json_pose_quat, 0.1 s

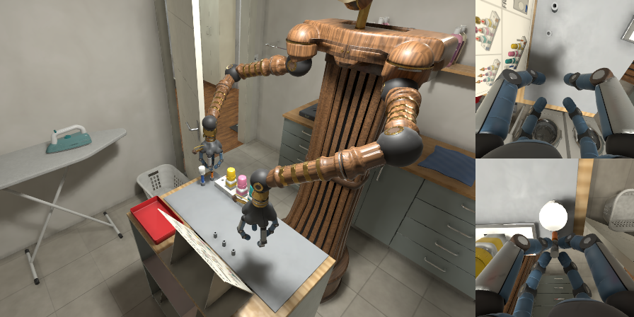R 478 -477 115, 0 0 -100, -72 -69 -1, 22, tips 0 -20 179, 22 0 178, 0 22 179, -22 0 179. L 687 96 192, 0 0 -100, -49 -87 0, 54, tips 0 37 178, 37 0 179, 0 -37 179, -37 0 179. Base. Camera 1236 554 1058, -56 -60 -57, -74 67 2
{"right": {"position": [0.478, -0.477, 0.115], "rotation": [0.002, -0.920, 0.391, -0.002], "gripper": 0.022, "thumb": [0.000, -0.020, 0.179], "index": [0.022, 0.000, 0.178], "middle": [0.000, 0.022, 0.179], "ring": [-0.022, 0.000, 0.179]}, "left": {"position": [0.687, 0.096, 0.192], "rotation": [0.001, -0.967, 0.253, 0.002], "gripper": 0.054, "thumb": [0.000, 0.037, 0.178], "index": [0.037, 0.000, 0.179], "middle": [0.000, -0.037, 0.179], "ring": [-0.037, 0.000, 0.179]}, "base": [0.000, 0.000, 0.000]}

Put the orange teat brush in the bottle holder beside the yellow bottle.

{"right": {"gripper": 0.015, "thumb": [0.000, -0.016, 0.179], "index": [0.018, 0.000, 0.179], "middle": [0.000, 0.017, 0.179], "ring": [-0.017, 0.000, 0.179]}, "left": {"position": [0.688, 0.096, 0.192], "thumb": [0.000, 0.036, 0.178]}}
